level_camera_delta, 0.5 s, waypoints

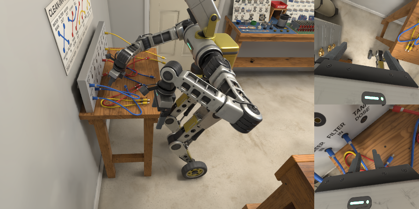R -233 711 932, -42 89 15, 34 0 94, 34. L 24 578 550, -19 98 -3, -15 0 99, 110. Base. Camera 1590, 3 69 73, 100 -4 0

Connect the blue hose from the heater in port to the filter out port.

R579539544495572492497
